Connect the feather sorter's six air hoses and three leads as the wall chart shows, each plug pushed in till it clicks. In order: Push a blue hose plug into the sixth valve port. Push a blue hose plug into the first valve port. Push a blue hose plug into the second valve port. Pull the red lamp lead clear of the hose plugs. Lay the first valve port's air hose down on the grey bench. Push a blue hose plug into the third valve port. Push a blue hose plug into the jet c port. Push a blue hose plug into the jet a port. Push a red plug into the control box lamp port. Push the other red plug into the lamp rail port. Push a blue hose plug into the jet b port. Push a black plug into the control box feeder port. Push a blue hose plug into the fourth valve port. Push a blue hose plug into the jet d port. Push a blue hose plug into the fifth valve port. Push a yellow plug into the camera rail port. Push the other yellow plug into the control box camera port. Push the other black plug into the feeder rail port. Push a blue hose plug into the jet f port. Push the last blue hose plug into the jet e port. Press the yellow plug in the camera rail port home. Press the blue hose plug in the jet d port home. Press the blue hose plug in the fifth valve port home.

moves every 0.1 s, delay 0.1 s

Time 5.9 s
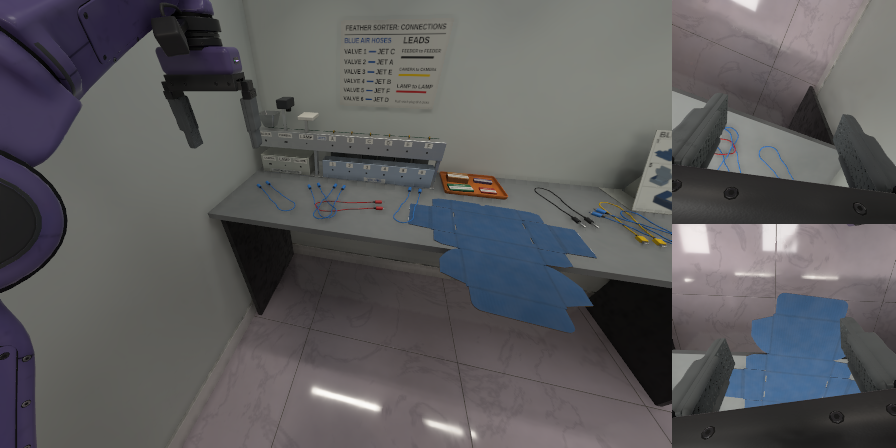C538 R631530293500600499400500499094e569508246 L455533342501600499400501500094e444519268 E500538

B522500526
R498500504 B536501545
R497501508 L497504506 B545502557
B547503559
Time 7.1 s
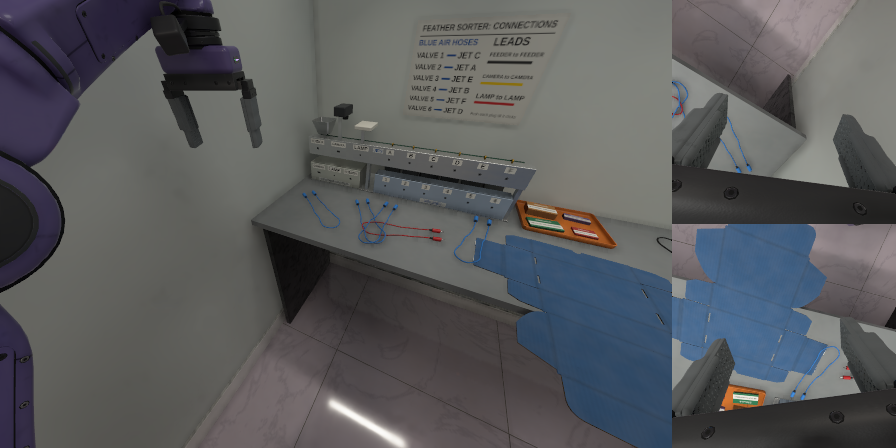C537 R631530293499600500400499499094e569509248 L455532342501600500400501500094e444519270 E500538

B557500500
B549500500
B537500500
B521500500
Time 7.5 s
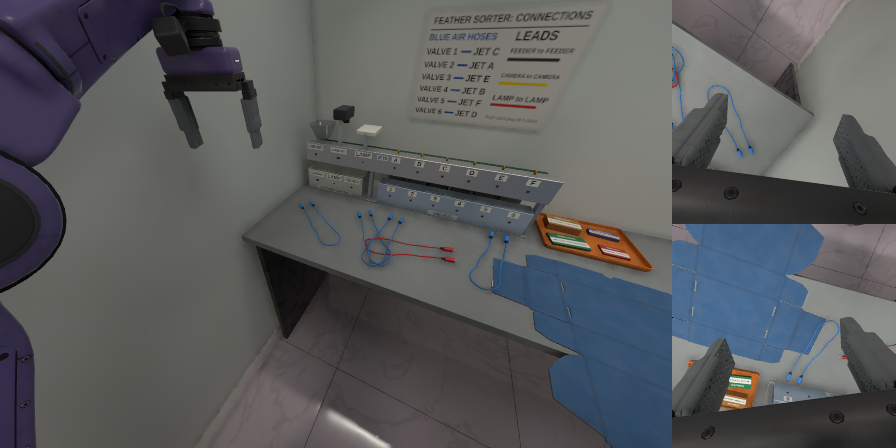C538 R631530293500600499400500499094e569508246 L455533342501600498400501500094e444519268 E500538

B510500496
B509500485
B517500469
R502501501 L502501503 B527499453
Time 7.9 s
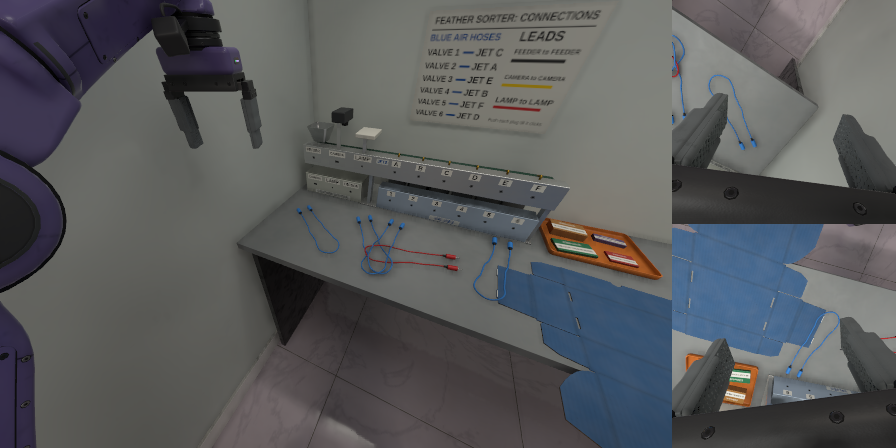C538 R631530293500600499400500499094e570508247 L455533342501600499400501500094e444519269 E500538

B535498441
R502502503 B540498432
L502500500 B543497428
R501500497 B543497426
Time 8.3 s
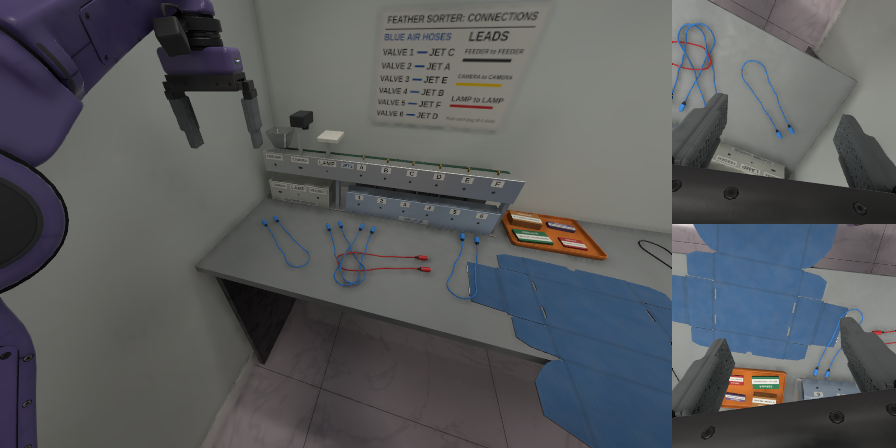C538 R632530293500600499400500499094e569508246 L455533342501600498400501500094e444519268 E500538

B541497430
B537498440
B531499451
B522499464
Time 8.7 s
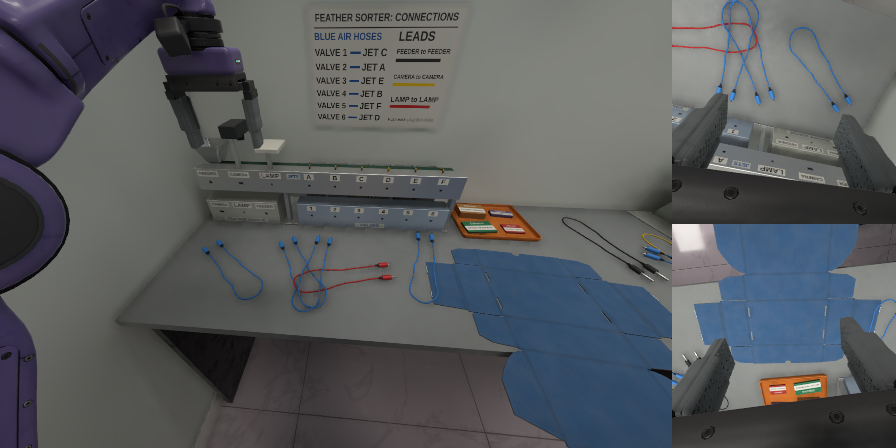C538 R632530293499600499400499499094e569508245 L455533342501600498400501500094e444519268 E500538

R498498498 B512500478
R499498498 L499498497
R498498499 L498498497
R498499500
